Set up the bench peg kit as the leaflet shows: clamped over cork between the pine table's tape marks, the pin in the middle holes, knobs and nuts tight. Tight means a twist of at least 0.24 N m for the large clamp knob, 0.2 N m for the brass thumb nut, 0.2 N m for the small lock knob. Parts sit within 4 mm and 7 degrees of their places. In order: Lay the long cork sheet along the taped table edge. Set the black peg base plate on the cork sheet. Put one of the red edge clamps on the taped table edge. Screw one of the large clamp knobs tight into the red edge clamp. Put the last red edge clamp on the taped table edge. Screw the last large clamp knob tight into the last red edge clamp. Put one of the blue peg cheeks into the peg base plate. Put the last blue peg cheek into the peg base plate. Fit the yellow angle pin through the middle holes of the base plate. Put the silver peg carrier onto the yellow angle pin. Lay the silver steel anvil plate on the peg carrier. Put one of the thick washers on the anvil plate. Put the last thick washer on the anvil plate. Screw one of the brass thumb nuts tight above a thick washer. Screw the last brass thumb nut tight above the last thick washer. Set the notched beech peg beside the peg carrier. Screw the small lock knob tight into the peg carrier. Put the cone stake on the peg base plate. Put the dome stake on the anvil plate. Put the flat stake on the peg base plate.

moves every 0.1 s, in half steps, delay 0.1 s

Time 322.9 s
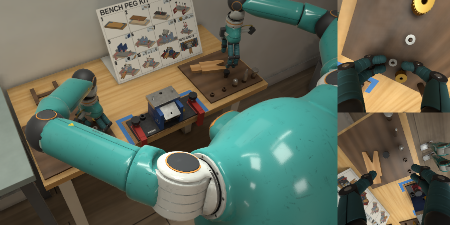C549 R560697493500600500518500402076t500453646i512546647m488546647e629641463 L440731427502600500410502544029t500523629i512478630m488477631e436644358

Lt500496500i500505500m500505500
Lt500497500i500505500m500505500
Li500505500m500505500
Lt500497500i500505500m500505500
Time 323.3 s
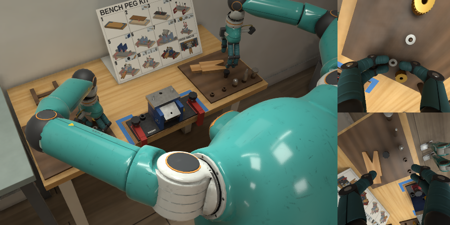C549 R560697493500600500518500402076t500453646i512546647m488546647e629641463 L440731427502600500410502544017t500518629i512484630m488483631e436644358

Lt500497500i500505500m500505500
Lt500496500i500505500m500505500
Lt500496500i500499500m500505500
Lt500501500i500501500m500501500
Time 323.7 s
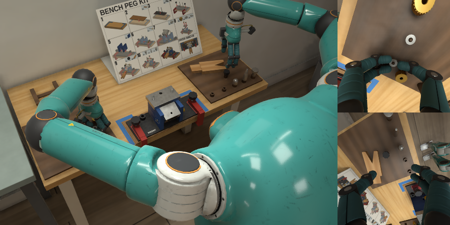C549 R560697493500600500518500402076t500453646i512546647m488546647e629641463 L440731427502600500410502544009t500515630i512489631m488489631e436644358

Lt500499498i500503498m500502498
Lt500498497i500505497m500503497
Lt500499499i500503499m500501499
Lt500498499m500501499
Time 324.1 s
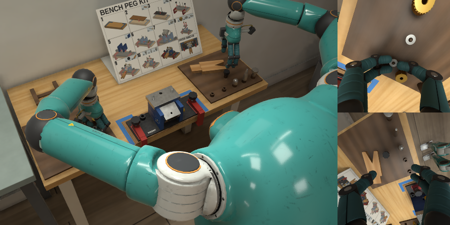C549 R560697493500600500518500402076t500453646i512546647m488546647e629641463 L440731427502600500410502544008t500515629i512488631m488490630e436644358

Li500503498
Lt500497499i500504498m500502499
Lt500496499i500505498m500503499
L500496500
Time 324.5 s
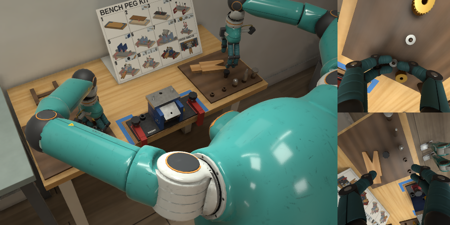C549 R560697493500600500518500402076t500453646i512546647m488546647e629641463 L440731427502600500410501544008t500515629i512489631m488490630e436644358

L500492500
L500488500m500502499
L500488500
hold
